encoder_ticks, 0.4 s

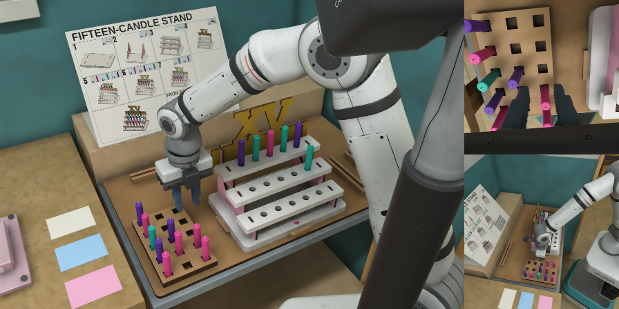R joints -49 24 109 -1 47 26, 381 371 929, 1 0 -100, 40 -92 1, 29. Torso joints 455. Base. Camera -337 339 1609, 79 -7 -61, -8 -100 1
1486,2315,3294,2041,2582,2344,29,455,0,0,2048

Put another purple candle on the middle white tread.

1440,2378,3267,2045,2544,2387,29,455,0,0,2048
